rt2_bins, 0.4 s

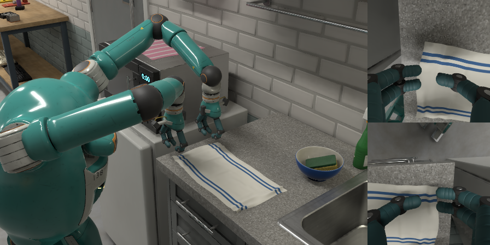R 337 190 50, -2 2 -100, -71 70 3, 20, tips 0 -19 129, 12 18 131, -12 18 131. L 450 299 47, -1 1 -100, 72 -69 -1, 20, tips 0 19 130, 12 -18 130, -12 -18 131. Camera 600 -1042 805, -16 87 -46, 99 17 -2

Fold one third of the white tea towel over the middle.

0 133 136 113 128 128 128 214 128 128 128 128 128 128 128 128 128 133 136 112 128 128 128 215 128 128 128 128 128 128 128 128 128
